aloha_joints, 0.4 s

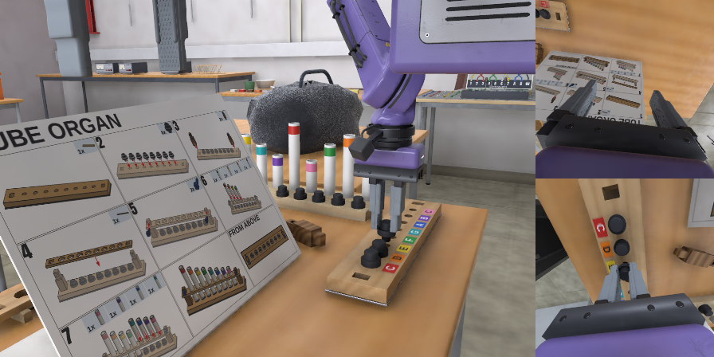R joints 101 4 42 134 46 58 27, 198 -57 70, 0 0 -100, 100 7 0, 19. L joints 153 106 45 144 -27 -145 103, 301 330 327, 0 0 -100, 0 100 0, 94. Torso joints 817. Base. Camera -26 603 330, 54 -80 -27, -83 -55 -2
[2.675, 1.844, 0.779, 2.509, -0.467, -2.529, 1.801, 1.00, 1.755, 0.062, 0.738, 2.342, 0.796, 1.020, 0.470, 0.20, 0.817, 0.000, 0.000, 0.000]

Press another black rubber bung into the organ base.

[2.675, 1.844, 0.779, 2.509, -0.467, -2.528, 1.801, 1.00, 1.737, 0.054, 0.726, 2.324, 0.780, 1.015, 0.477, 0.00, 0.817, 0.000, 0.000, 0.000]
